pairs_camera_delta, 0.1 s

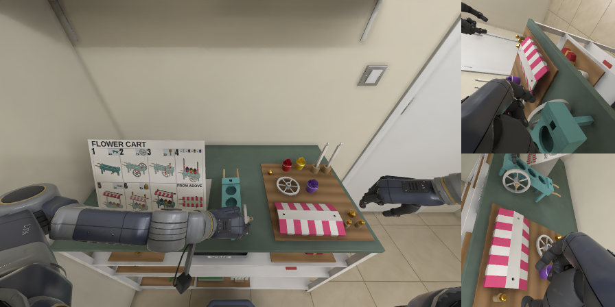R 410 158 456, 7 64 77, -90 -29 33, 25, tips 15 19 124, 15 75 125, 7 43 74, -10 40 66, -21 39 60. L 0 220 495, 2 30 95, -100 -2 3, 67, tips 14 9 124, 15 -102 124, 6 -44 74, -10 -40 66, -21 -39 59. Base. Head 0 41. Camera 608, 0 -75 -66

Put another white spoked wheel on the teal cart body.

R: position x=+1 y=+0 z=+0 thumb thumb_x=+0 thumb_y=+0 thumb_z=+0 index index_x=+0 index_y=+0 index_z=+0 middle middle_x=+0 middle_y=+0 middle_z=+0 ring ring_x=+0 ring_y=+0 ring_z=+0 little little_x=-1 little_y=-1 little_z=+0 | L: position x=+0 y=-16 z=-15 rotation rx=-0.4 ry=+0.0 rz=+0.0 grip=-1 thumb thumb_x=+0 thumb_y=+0 thumb_z=-1 index index_x=+0 index_y=+1 index_z=+0 middle middle_x=+0 middle_y=+0 middle_z=-1 ring ring_x=+0 ring_y=+0 ring_z=+0 little little_x=+0 little_y=+0 little_z=+0 | base forward=+0 left=+0 turn_left=+0.0
